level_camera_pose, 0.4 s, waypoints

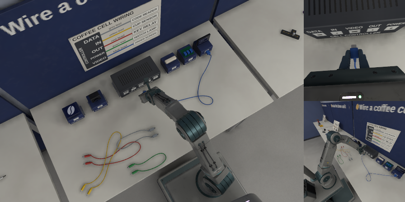R -45 1390 588, -26 86 44, 87 0 50, 20. Base. Camera 1441, -1 93 36, 100 1 0
R489847397474586544587500550020 B500500500

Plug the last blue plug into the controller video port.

R488848401474585545587500549011
